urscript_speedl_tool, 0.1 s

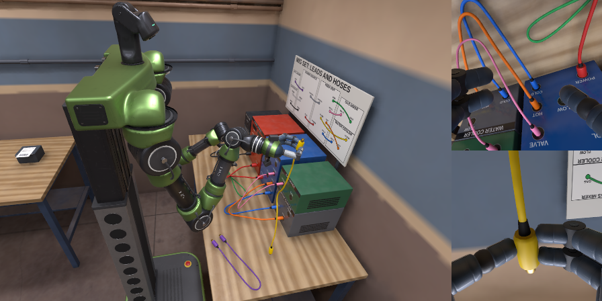R 290 454 709, 97 7 21, -21 1 98, 15, tips 0 -16 128, 12 16 130, -12 16 130. L 92 802 1074, 26 96 -9, 31 0 95, 60, tips 0 39 137, 12 -38 138, -12 -38 138. Base. Camera 1061, 2 56 83, 100 -4 0

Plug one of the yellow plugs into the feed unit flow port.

speedl(in_tool([0.124, 0.011, -0.014, -0.10, 0.12, -0.14]), a=5) # right
rq_move(255) # right
set_thumb([0.000, 0.000, 0.000]) # right
set_index([0.000, 0.000, 0.000]) # right
set_middle([0.000, 0.000, 0.000]) # right
speedl(in_tool([0.000, 0.000, 0.000, 0.00, 0.00, 0.00]), a=5) # left
rq_move(134) # left
set_thumb([0.000, 0.000, 0.000]) # left
set_index([0.000, 0.000, 0.000]) # left
set_middle([0.000, 0.000, 0.000]) # left
set_base([0.000, 0.000, 0.00])
